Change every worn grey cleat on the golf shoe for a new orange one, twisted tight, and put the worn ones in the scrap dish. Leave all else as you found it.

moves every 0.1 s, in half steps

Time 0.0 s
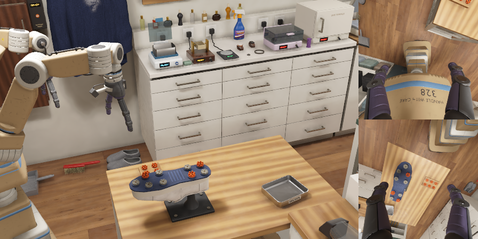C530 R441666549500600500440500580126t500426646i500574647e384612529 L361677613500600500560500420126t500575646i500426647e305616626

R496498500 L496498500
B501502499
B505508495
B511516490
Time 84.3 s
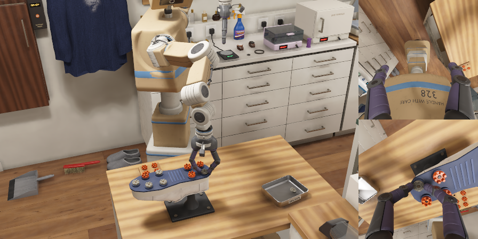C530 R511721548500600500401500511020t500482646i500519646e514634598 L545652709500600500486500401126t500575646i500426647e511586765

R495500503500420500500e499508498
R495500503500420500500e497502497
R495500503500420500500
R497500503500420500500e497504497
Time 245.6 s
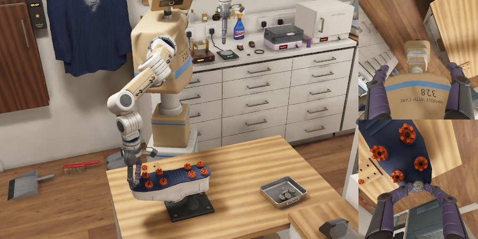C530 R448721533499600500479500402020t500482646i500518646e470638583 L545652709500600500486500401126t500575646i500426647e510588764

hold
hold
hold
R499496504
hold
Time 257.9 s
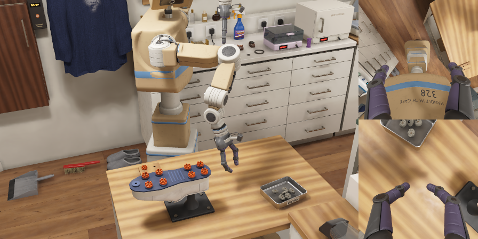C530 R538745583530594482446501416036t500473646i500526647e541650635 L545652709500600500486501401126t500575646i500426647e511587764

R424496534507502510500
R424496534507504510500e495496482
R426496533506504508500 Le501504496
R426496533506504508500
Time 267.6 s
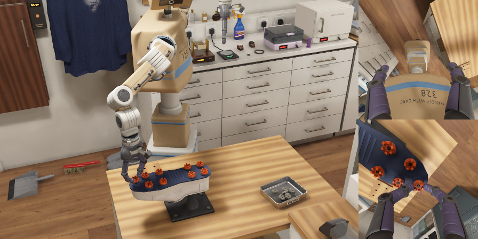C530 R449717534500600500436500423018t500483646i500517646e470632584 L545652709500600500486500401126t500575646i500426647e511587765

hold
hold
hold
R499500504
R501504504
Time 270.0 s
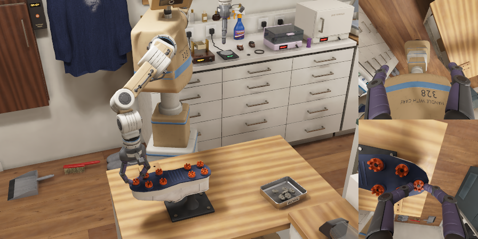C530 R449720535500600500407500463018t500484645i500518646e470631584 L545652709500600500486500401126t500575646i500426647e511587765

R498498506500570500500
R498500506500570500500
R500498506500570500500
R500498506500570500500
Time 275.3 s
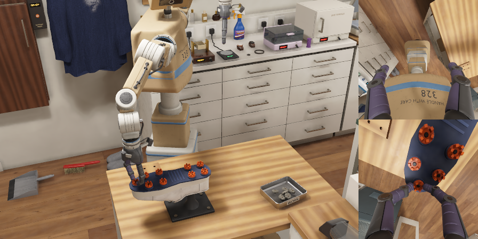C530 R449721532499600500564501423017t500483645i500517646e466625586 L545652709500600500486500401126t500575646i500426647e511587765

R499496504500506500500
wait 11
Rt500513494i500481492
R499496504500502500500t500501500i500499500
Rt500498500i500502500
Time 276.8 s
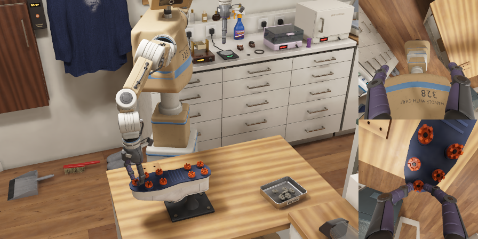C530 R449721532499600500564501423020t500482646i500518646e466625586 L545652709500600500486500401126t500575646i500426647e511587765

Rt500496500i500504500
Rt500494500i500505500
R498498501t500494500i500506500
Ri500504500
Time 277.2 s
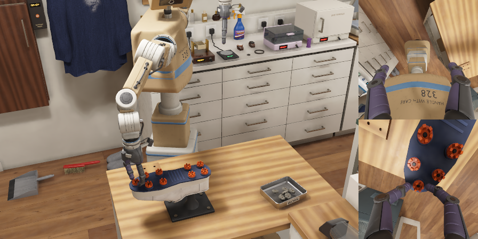C530 R449721532499600501563501422032t500475646i500524646e466625586 L545652709500600500486500401126t500575646i500426647e511587765

hold
R499494504
R499482504
R499468504
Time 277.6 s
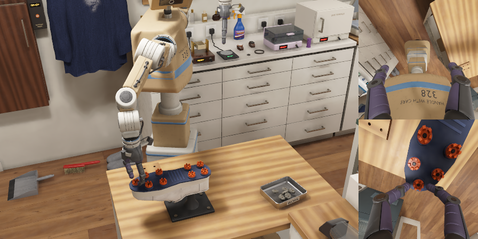C530 R449719532499600500563501422034t500474646i500525646e466624586 L545652709500600500486500401126t500575646i500426647e511587765

R499452504
R500440506500498500500
R505442512500490500500
R508454515501484498500
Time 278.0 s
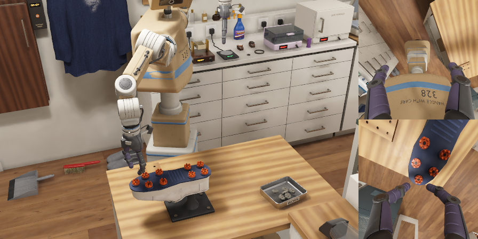C530 R450708533499600500567501425034t500474646i500525646e467617590 L545652709500600500486500401126t500575646i500426647e511587765

R505474512501488498500
hold
hold
R498496501500500500500
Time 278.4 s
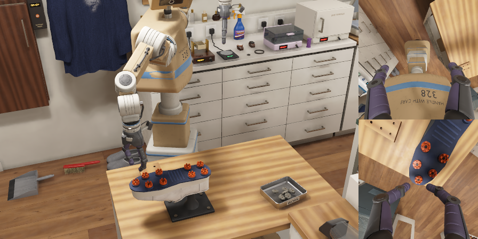C530 R451706534500600500569500428034t500474646i500525646e468615591 L545652709500600500486501401126t500575646i500426647e511587765

R501494504500498500500t500493500i500507500
R508486515500486500500t500481500i500519500e516498501
R516480525500474500500t500471500i500530500
R518474530500468500500t500470500i500532500
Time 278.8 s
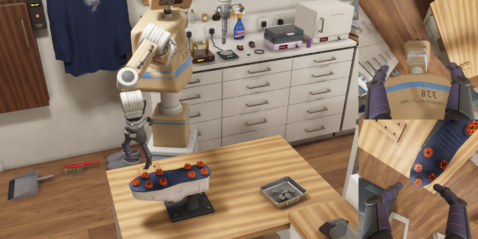C530 R453703537499600500578501438079t500451646i500547647e472613592 L545652709500600500486501401126t500575646i500426647e511587765

R518474530500466500500t500480500i500522500
R518474530501466498500
R519474528501466498500
R519476528500468500500
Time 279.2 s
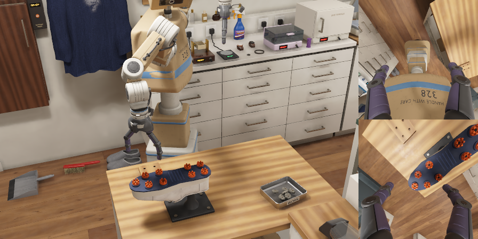C530 R458698543499600499592500460109t500437646i500563647e479608596 L545652709500600501486501401126t500575646i500426647e511587765

R519476528500468500500
R519474528502468499500
R519474528502468499500
R518474530500466500500
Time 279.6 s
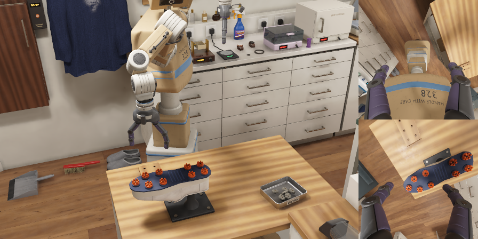C530 R464693548500600499599500484109t500437646i500563647e485605600 L545652709500600501486501401126t500575646i500426647e511587765

R519474528500468500500
R519474528502468499500
R519474528502468499500
R518474530500468500500
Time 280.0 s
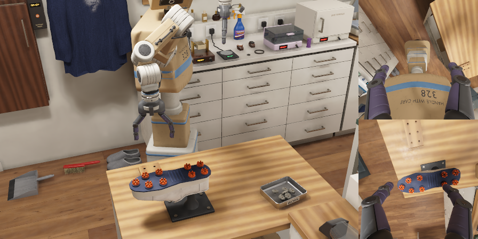C530 R469688554500600500600500508109t500437646i500563647e492602604 L545652709500600501486501401126t500575646i500426647e511587765

R516476530500468500500
R514480525501474498500
R510486517501482498500
R504492509502490501500
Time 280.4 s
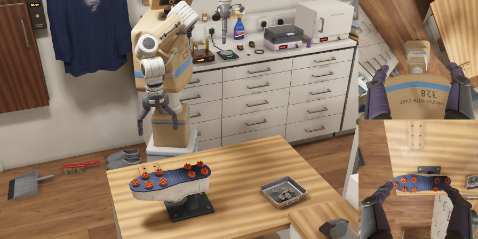C530 R472685558501600499597500526109t500437646i500563647e496600609 L545652709500600500486500401126t500575646i500426647e511587765

hold
R497496503500500500500
hold
R499496504
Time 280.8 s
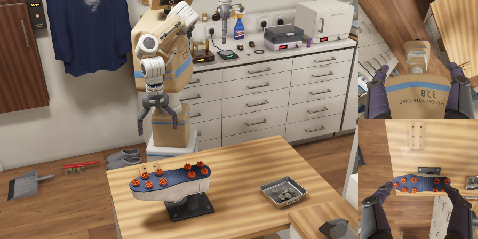C530 R472685559500600500596500526109t500437646i500563647e496600609 L545652709500600500486500401126t500575646i500426647e511587765

hold
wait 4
R496498501
hold
hold
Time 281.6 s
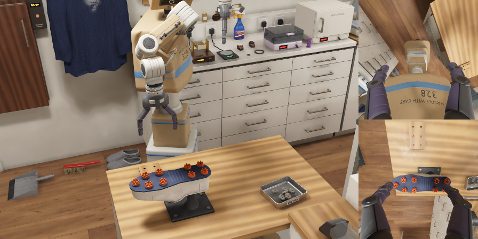C530 R472685558500600500596500526109t500437646i500563647e496600609 L545652709500600500486500401126t500575646i500426647e511587765

hold
R499496504
hold
hold
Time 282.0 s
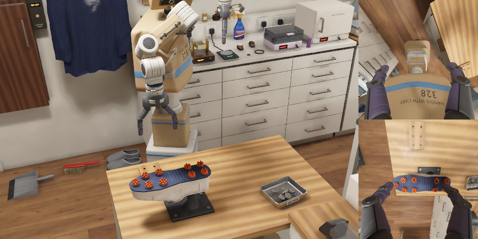C530 R472685558500600500596500526109t500437646i500563647e496600609 L545652709500600500486500401126t500575646i500426647e511587765

hold
hold
hold
hold
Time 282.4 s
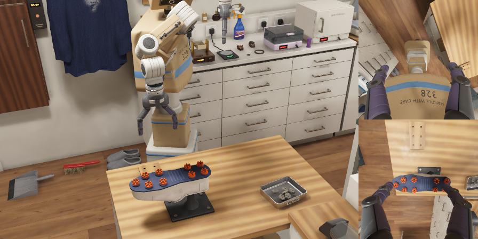C530 R472685558500600500596500526109t500437646i500563647e496600609 L545652709500600500486500401126t500575646i500426647e511587765

done
